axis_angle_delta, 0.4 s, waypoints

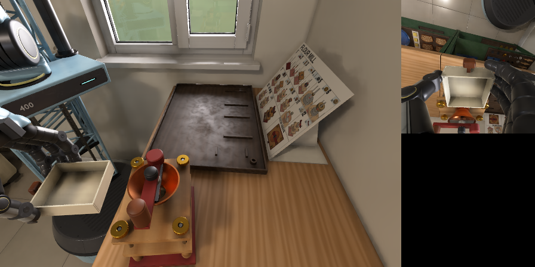R 521 -148 1041, 14 14 -98, -64 77 2, 99, tips 0 -62 176, 30 41 177, 0 61 178, -30 61 178. Camera 912 -141 1364, -46 60 -66, 81 59 -3

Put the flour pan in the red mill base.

position: 1.0 -0.1 -13.2; rotation: -0.87 -0.48 -0.10 0.3; gripper: 8.5; thumb: 0.0 2.6 -0.2; index: 0.0 0.0 0.0; middle: 0.0 -2.1 -0.1; ring: 0.0 -2.0 -0.1
